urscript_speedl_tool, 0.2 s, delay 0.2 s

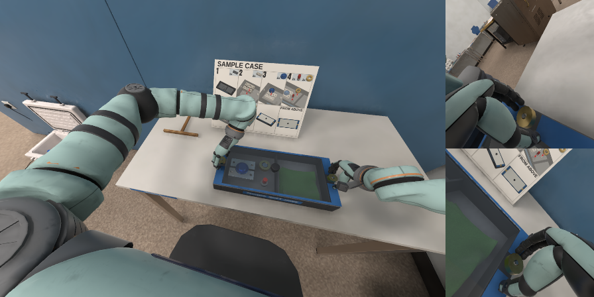R 369 478 219, 1 100 -1, 23 0 97, 45, tips 13 10 105, 17 68 105, 3 68 106. L -13 478 300, 0 100 0, 62 0 78, 46, tips 13 -10 104, 18 -68 105, 3 -69 105. Base. Head 14 49. Camera 1400, -2 80 59, 100 2 0

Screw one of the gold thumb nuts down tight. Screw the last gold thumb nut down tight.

speedl(in_tool([0.004, -0.003, 0.004, 0.00, 0.01, -1.42]), a=5) # right
rq_move(112) # right
set_thumb([0.000, 0.000, 0.000]) # right
set_index([0.000, 0.000, 0.000]) # right
set_middle([0.000, 0.000, 0.000]) # right
speedl(in_tool([0.002, 0.002, -0.004, 0.00, 0.01, -1.38]), a=5) # left
rq_move(111) # left
set_thumb([0.000, 0.000, 0.000]) # left
set_index([0.000, 0.000, 0.000]) # left
set_middle([0.000, 0.000, 0.000]) # left
set_base([0.000, 0.000, 0.00])
set_head([0.00, 0.00])
